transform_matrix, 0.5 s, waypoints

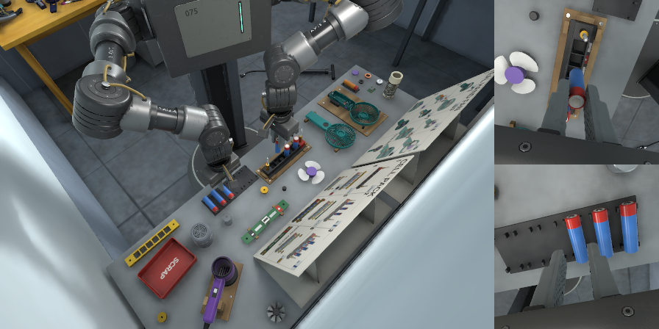R 473 -125 69, 0 0 -100, 38 -92 0, 24. L 437 71 147, 0 -1 -100, -92 -39 0, 17. Base. Camera 944 -168 924, -51 13 -85, 35 94 -6
right matrix: 0.924 0.382 -0.003 0.473 0.382 -0.924 -0.002 -0.125 -0.004 0.001 -1.000 0.069; gripper: 0.024
left matrix: 0.387 -0.922 -0.002 0.437 -0.922 -0.387 -0.006 0.071 0.005 0.004 -1.000 0.147; gripper: 0.017
base: 0.000 0.000 0.000

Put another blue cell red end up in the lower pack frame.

right matrix: 0.924 0.382 -0.003 0.474 0.382 -0.924 -0.001 -0.126 -0.003 0.000 -1.000 0.031
left matrix: 0.388 -0.922 0.000 0.438 -0.921 -0.388 -0.007 0.071 0.007 0.003 -1.000 0.080; gripper: 0.000
